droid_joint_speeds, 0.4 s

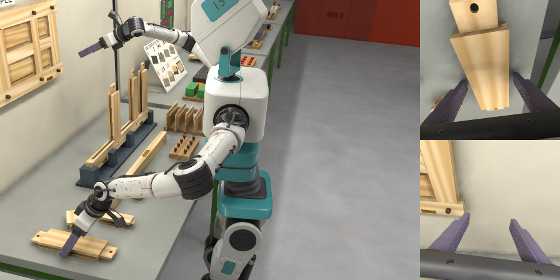R joints 113 49 -88 96 55 -77 -119, 668 -312 421, 84 -20 -50, -23 -97 0, 82. L joints 97 78 -122 105 70 -38 27, 510 410 21, 49 -8 -87, 17 99 0, 93. Torso joints 396. Base. Camera 63 1458 939, 4 -89 -45, -100 -7 6

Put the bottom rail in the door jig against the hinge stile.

[0.00, 0.00, 0.00, 0.00, 0.00, 0.00, 0.00, 0.36, 0.01, 0.01, 0.01, 0.01, 0.01, -0.01, -0.01, 0.53, 0.000, 0.000, 0.000, 0.000]
